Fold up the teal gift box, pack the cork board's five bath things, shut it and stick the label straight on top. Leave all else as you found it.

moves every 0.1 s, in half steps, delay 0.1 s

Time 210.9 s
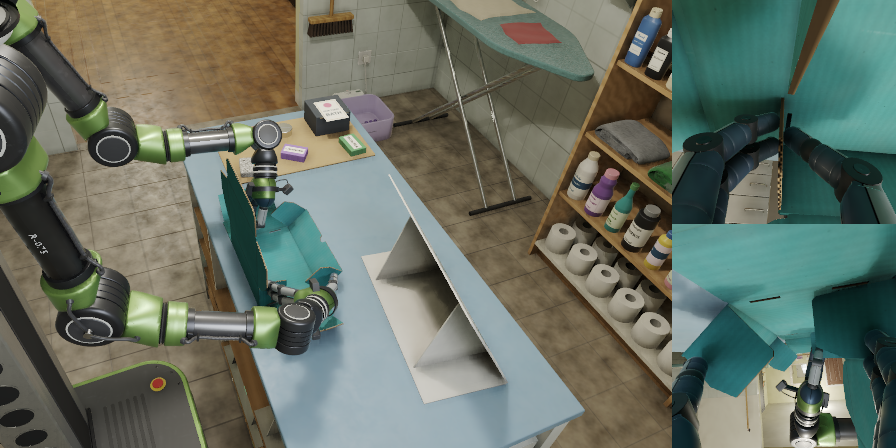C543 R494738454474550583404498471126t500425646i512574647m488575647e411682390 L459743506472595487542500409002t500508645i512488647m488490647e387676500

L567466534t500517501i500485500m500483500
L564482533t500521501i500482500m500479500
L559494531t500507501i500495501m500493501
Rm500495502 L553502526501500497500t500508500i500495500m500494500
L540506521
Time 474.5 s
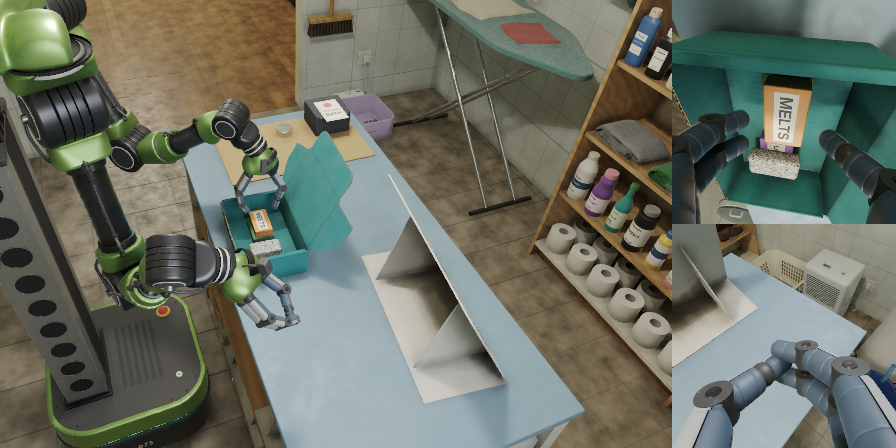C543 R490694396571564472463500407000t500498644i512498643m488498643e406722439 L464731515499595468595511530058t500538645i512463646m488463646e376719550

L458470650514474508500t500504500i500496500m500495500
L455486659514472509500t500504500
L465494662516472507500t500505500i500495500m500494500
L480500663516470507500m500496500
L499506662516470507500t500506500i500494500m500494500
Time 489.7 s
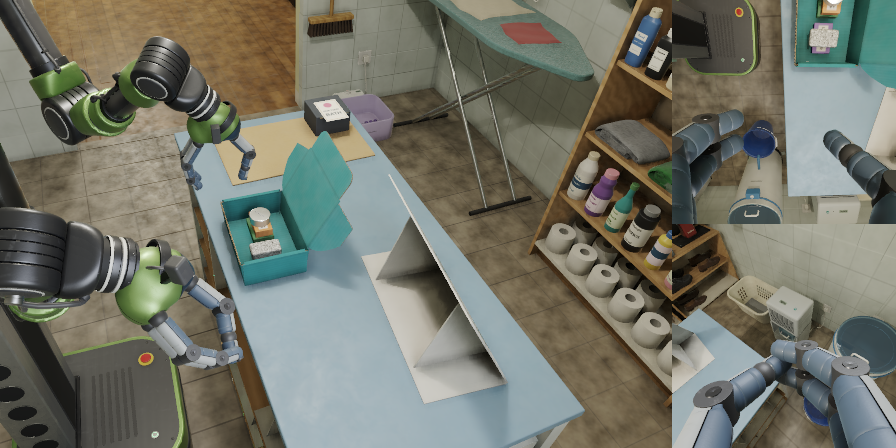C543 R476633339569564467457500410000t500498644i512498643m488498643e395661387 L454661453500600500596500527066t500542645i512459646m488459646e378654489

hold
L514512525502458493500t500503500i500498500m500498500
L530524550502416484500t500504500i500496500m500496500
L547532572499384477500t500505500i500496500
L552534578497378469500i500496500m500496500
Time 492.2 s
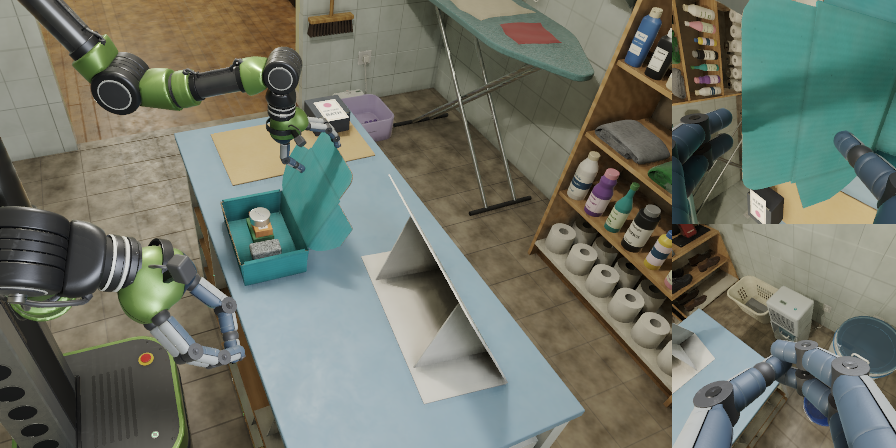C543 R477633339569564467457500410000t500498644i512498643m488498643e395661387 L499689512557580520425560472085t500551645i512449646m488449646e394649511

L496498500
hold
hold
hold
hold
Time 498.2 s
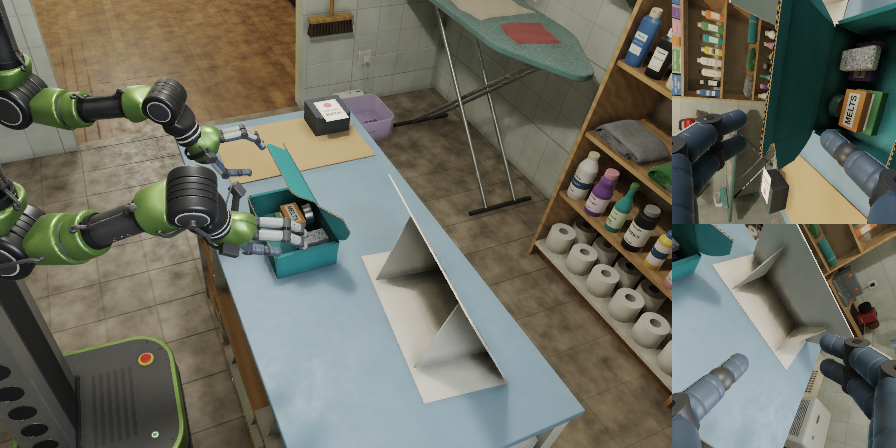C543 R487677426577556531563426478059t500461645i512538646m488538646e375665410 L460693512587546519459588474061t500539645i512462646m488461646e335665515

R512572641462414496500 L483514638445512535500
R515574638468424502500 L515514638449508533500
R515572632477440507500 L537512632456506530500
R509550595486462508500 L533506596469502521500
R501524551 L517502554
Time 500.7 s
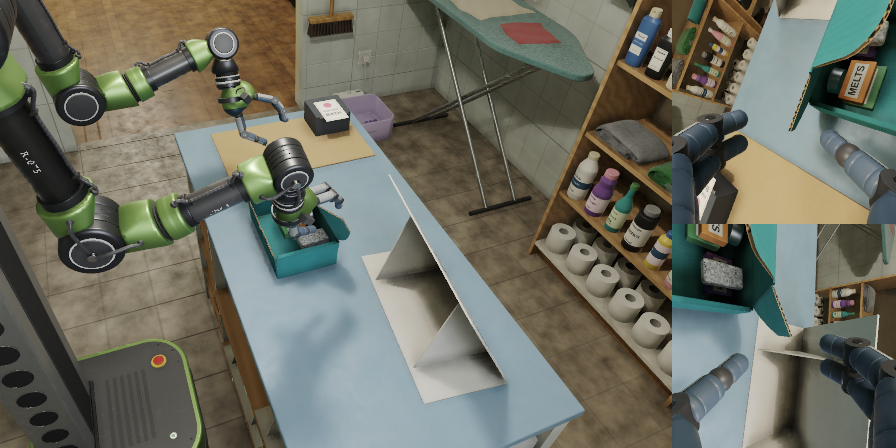C543 R506694464547568556559428538060t500461645i512538646m488538646e408664414 L472697546572569493440558444060t500539645i512462646m488462646e366664519

R491496499500500500500
hold
hold
hold
hold
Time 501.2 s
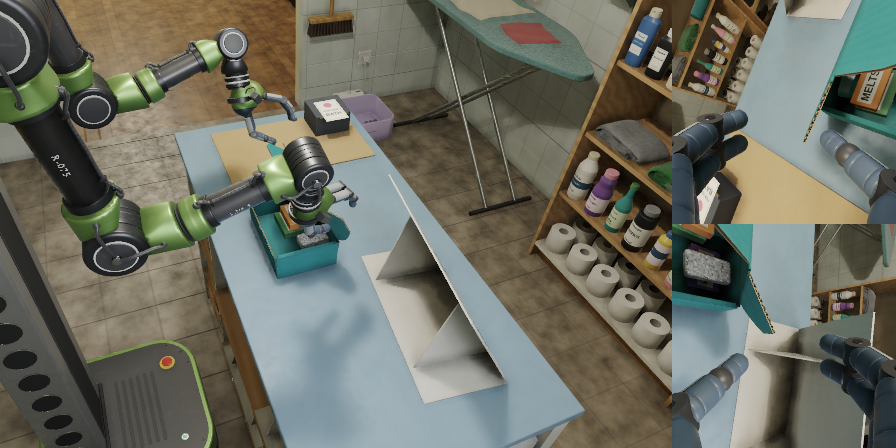C543 R509693466546568557558428539060t500461645i512538646m488538646e416664413 L473696547573568495441558443060t500539645i512462646m488462646e371664517

hold
hold
hold
hold
hold
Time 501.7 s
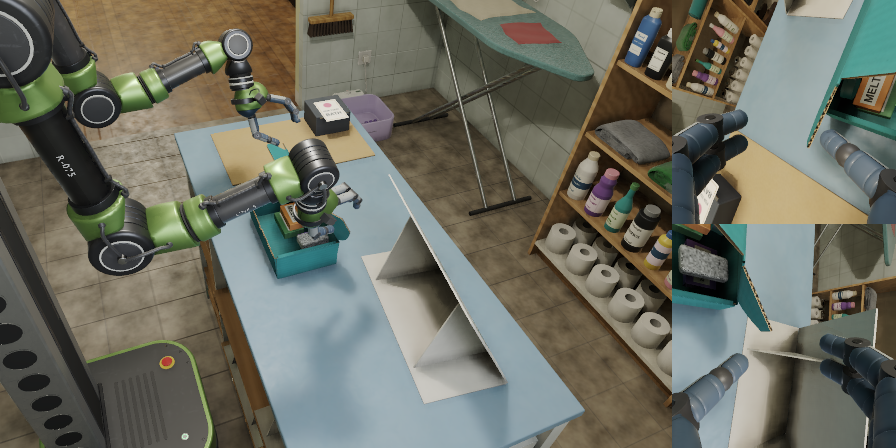C543 R512695466545568557558429539060t500461645i512538646m488538646e417664413 L477697547572569495441557443060t500539645i512462646m488462646e372664518

hold
hold
hold
L474492454514498499500t500495500i500505500m500504500
L442480411531498497500t500497500i500502500m500502500
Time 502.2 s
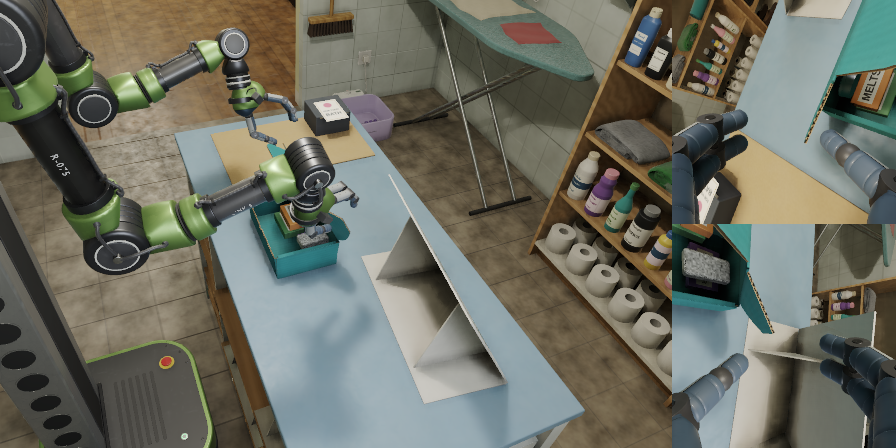C543 R511694466546568557558429539060t500461645i512538646m488538646e416664413 L476697547572569495441558443060t500539645i512462646m488462646e372664518

L419472371543498494500i500503500m500503500
L421464359547496494500t500495500i500505500m500505500
L447464353545496495500
L477462352546496497500i500505500m500505500
L512464356542496498500t500499500i500501500m500501500
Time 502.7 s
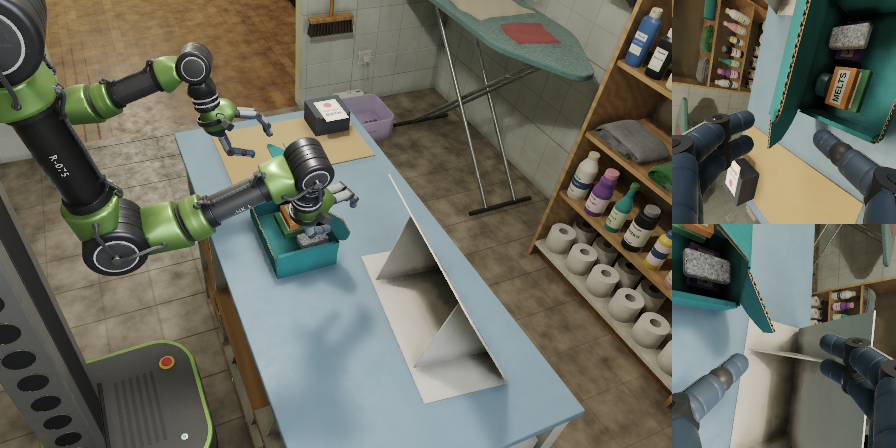C543 R511694465546568557558428539060t500461645i512538646m488538646e416664413 L462691522574565517444574462048t500533645i512468646m488468646e350665508

L538468367539496500500t500495499i500504499m500504499
R500500500 L557492411t500499500i500501500m500501500
L565520462513500499500t500495499i500504499m500504499
L564542505t500496501i500504501m500504501
L556546523
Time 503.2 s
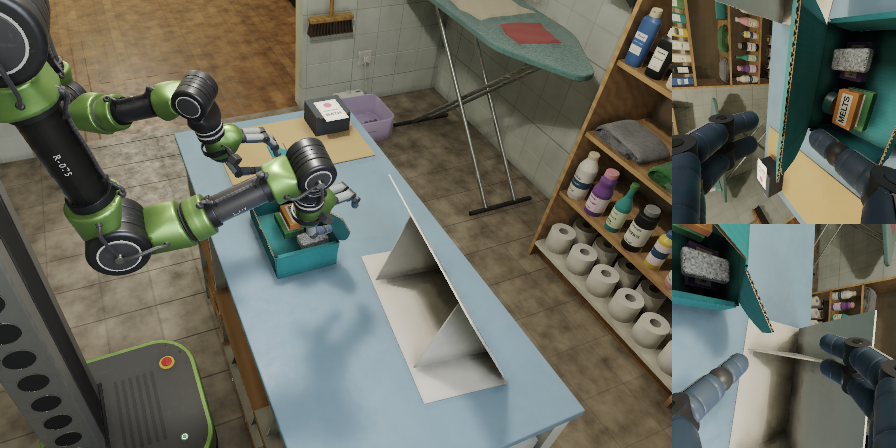C543 R512695466545568557558429539060t500461645i512538646m488538646e417664413 L471689502574559532446581477040t500529645i512472646m488471646e358665510

L538534521t500497501i500504501m500504501
Lt500495500i500505500m500505500
Lt500495500i500505500m500506500
Lt500495500i500505500m500506500
Lt500495500i500505500m500505500
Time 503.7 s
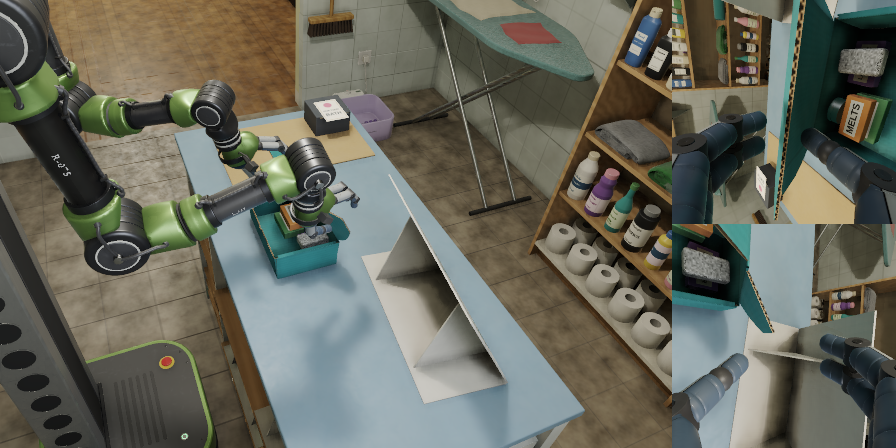C543 R511694466546568557558429539060t500461645i512538646m488538646e416664413 L478694505574559532446581477027t500522646i512478647m488478647e363665509

Lt500495500i500505500m500506500
Lt500495500i500505500m500506500
Lt500495500i500505500m500506500
Lt500495500i500505500m500506500
Lt500495500i500505500m500506500
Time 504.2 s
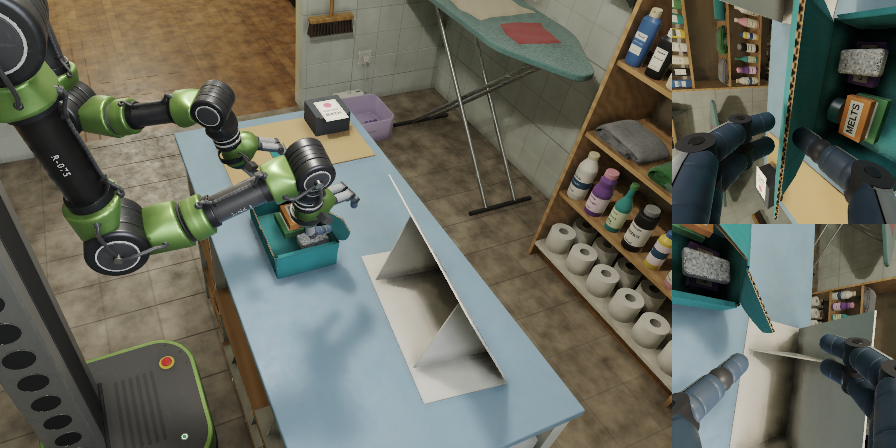C543 R511694466546568557558429539060t500461645i512538646m488538646e416664413 L478694505574559532446581477013t500515646i512485647m488486647e363665509

Lt500495500i500505500m500506500
Lt500495500i500505500m500506500
Lt500495500i500506500m500506500
L497500499501500497500t500495500i500506500m500501500
L500508500509500479500t500498499i500501499m500503498
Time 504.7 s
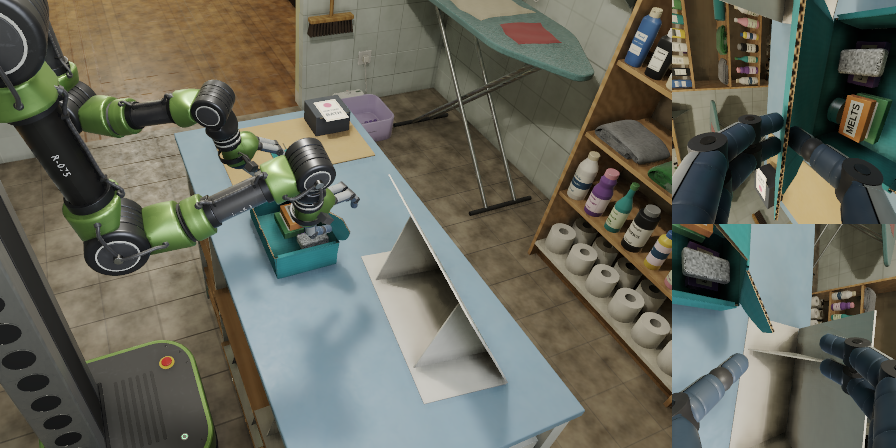C543 R511694466546568557558429539060t500461645i512538646m488538646e416664413 L478694505574559532446581477000t500509646i512492647m488492648e363665509

L503516501520500458500t500494497i500504498m500506497
L509522505526500440500t500491495i500507496m500510495
L514522508530500434500t500490495i500508496m500511496
L521526511529500433500
L527530513529500433500m500511496
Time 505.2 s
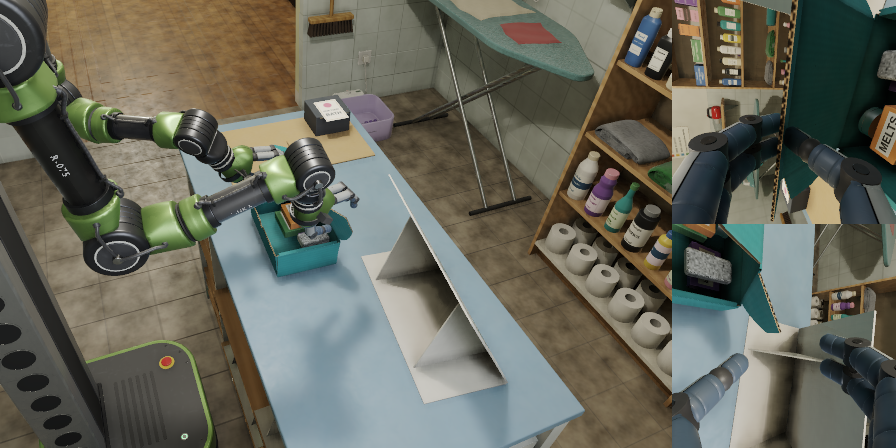C543 R511694466546568557558429539060t500461645i512538646m488538646e416664413 L480696506588527539475596490000t500507645i512492646m488492647e354665511

L529532512530502434500t500492496
L527532509528502440500m500512495
L519524503518504459500
L508516499508504477500
hold
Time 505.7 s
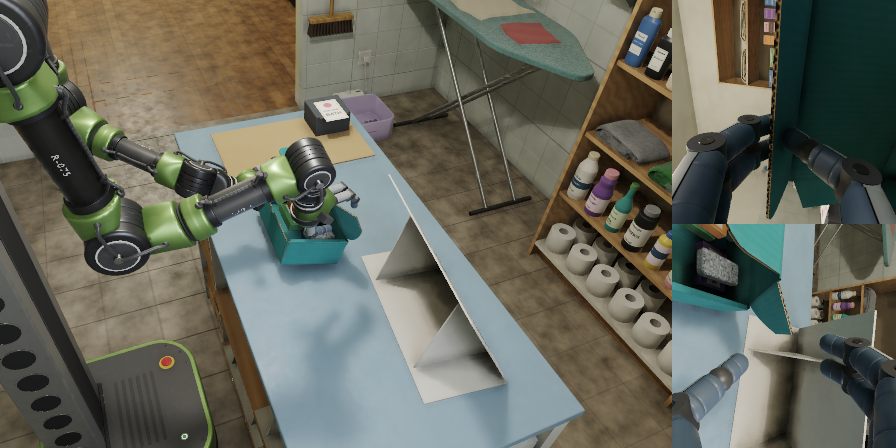C543 R511694466546568557558429539060t500461645i512538646m488538646e417664413 L486701508590483539516599507000t500506644i512491646m488491647e355665511

hold
hold
hold
R487506494508518516500t500503500i500498500m500498500
R474514489519536531500t500512498i500491499m500491499 Lt500494497i500510496m500513494
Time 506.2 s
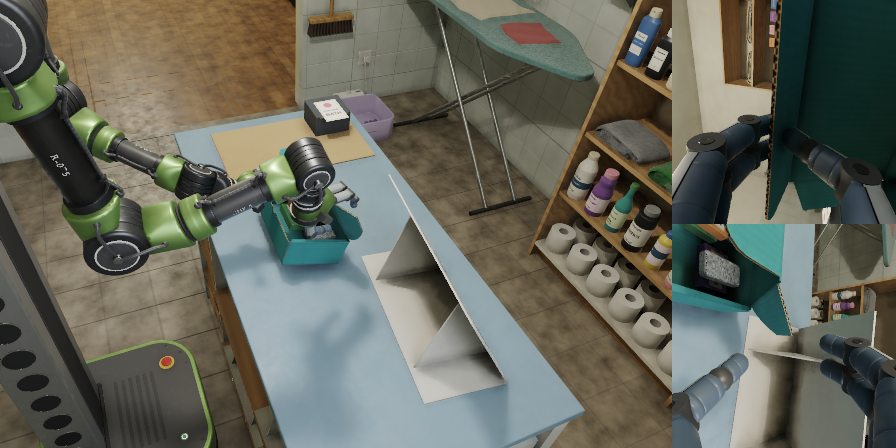C543 R511694466546568557558429539060t500461645i512538646m488538646e416664413 L486701508590481539517598508000t500506644i512491646m488491647e355665511

R462522485526552544500t500505500i500495500m500495500
R460524486528556549500t500505500i500492500m500492500
R460524492528556556500t500503501i500496501
R463526497529556562500t500508500i500492500m500492500
R465528503528556566500t500503500i500498500m500498500
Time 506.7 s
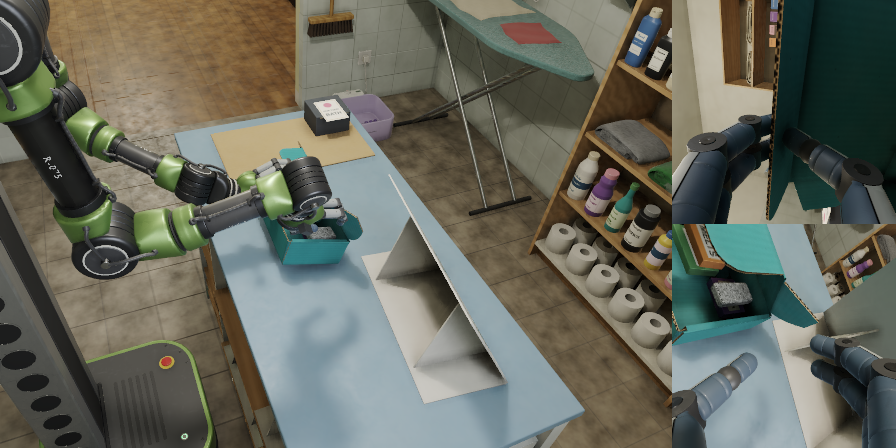C543 R504699464543572554586449500042t500470645i512529646m488529646e413664411 L486701508590481539517598508000t500507644i512491646m488492647e355665511

R468528506527556569500t500512497i500491498m500491498
R471528514525550574500t500504500i500494500m500494500
R475528518523544581500t500507501i500489501m500489501
R478528526522538584500t500508502i500490501m500491501
R480528527521536586500t500504499i500497499m500497499
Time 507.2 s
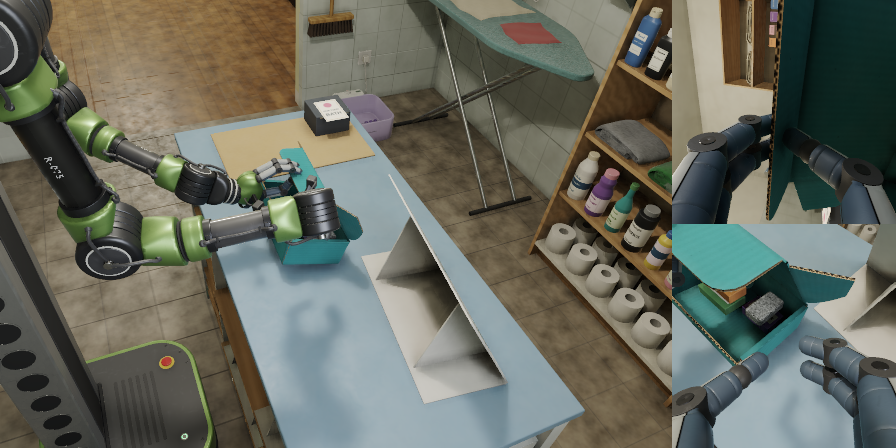C543 R497705466523580556592501461023t500479645i512519647m488519647e415664411 L486701508590481539517598508000t500507644i512491646m488492647e355665511

R481528529520534584500t500516494i500488496m500488496
R482528531519532583500t500505500i500495500m500495500
R483530533519532581500t500501501i500498501m500498501
R482532535518532579500t500498503i500499502m500499502
R477538546518536574500t500502502i500497501m500497501
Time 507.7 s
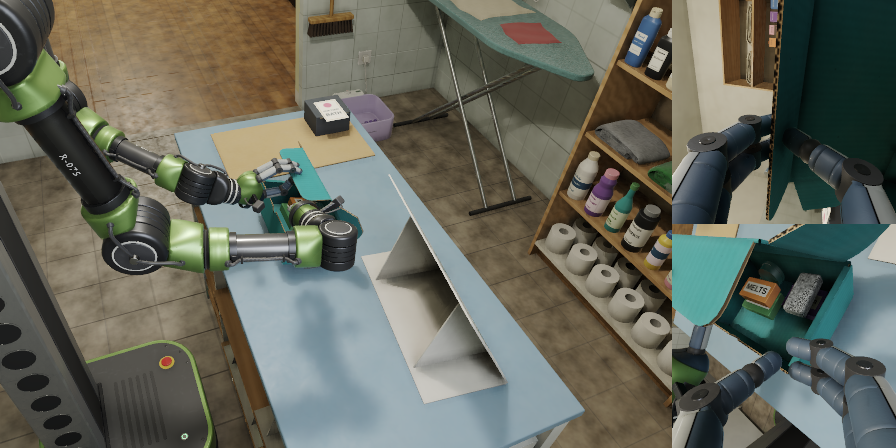C543 R493711473490574566562557446006t500488644i512511646m488511646e426662412 L486701508590481539517598508000t500507644i512491646m488492647e355665511

R474546553516540569500t500503501
R476558542510532548500t500504500i500495500m500495500
R482562520t500503499i500498499m500498499 Lt500494498m500513494
R484556502t500511495i500491496m500492496
R480544493t500521488i500484492m500485492
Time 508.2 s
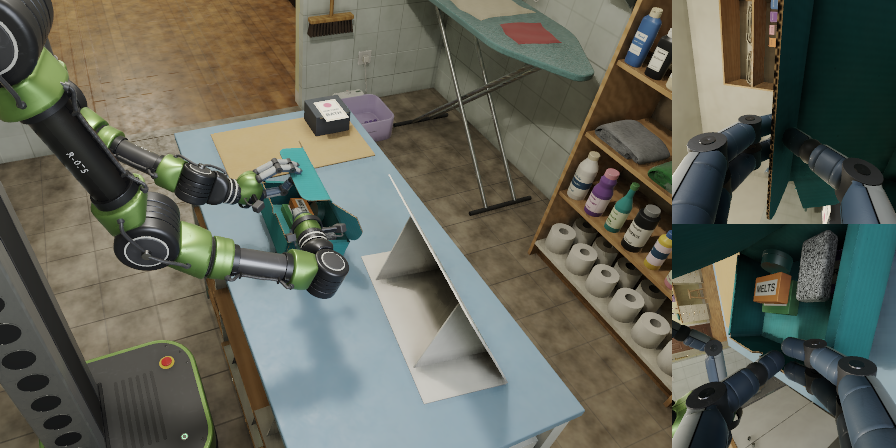C543 R489722481479561576524579443000t500492645i512506646m488506646e430660414 L486701508590481538517598508000t500507644i512492646m488492647e355665511

R477536490500500500500t500528482i500478488m500478488
R474534489
R477536490t500522485i500481489
R479536491
R484530493
